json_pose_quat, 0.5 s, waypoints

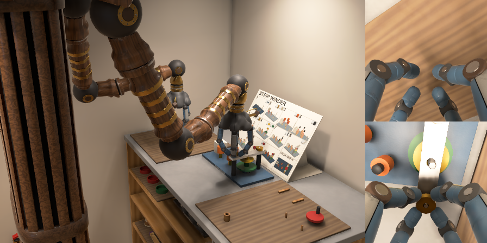R 621 5 119, 0 0 -100, -62 -78 0, 27, tips 0 -23 178, 23 -1 179, 0 23 177, -23 0 178. L 551 392 108, 0 0 -100, -97 -25 0, 33, tips 0 26 178, 27 0 179, 0 -26 178, -27 0 179. Base. Camera -222 -1219 826, 41 83 -36, 89 -45 -1
{"right": {"position": [0.621, 0.005, 0.119], "rotation": [0.000, 0.944, -0.329, -0.001], "gripper": 0.027, "thumb": [0.000, -0.023, 0.178], "index": [0.023, -0.001, 0.179], "middle": [0.000, 0.023, 0.177], "ring": [-0.023, 0.000, 0.178]}, "left": {"position": [0.551, 0.392, 0.108], "rotation": [0.001, 0.791, -0.612, 0.000], "gripper": 0.033, "thumb": [0.000, 0.026, 0.178], "index": [0.027, 0.000, 0.179], "middle": [0.000, -0.026, 0.178], "ring": [-0.027, 0.000, 0.179]}, "base": [0.000, 0.000, 0.000]}

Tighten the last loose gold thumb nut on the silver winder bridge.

{"right": {"position": [0.621, 0.006, 0.123], "rotation": [0.001, 0.981, -0.196, -0.002], "gripper": 0.040, "thumb": [0.000, -0.030, 0.178], "index": [0.031, 0.000, 0.178], "middle": [0.000, 0.029, 0.178], "ring": [-0.029, 0.000, 0.178]}, "left": {"index": [0.027, 0.000, 0.180], "ring": [-0.026, 0.000, 0.179]}}
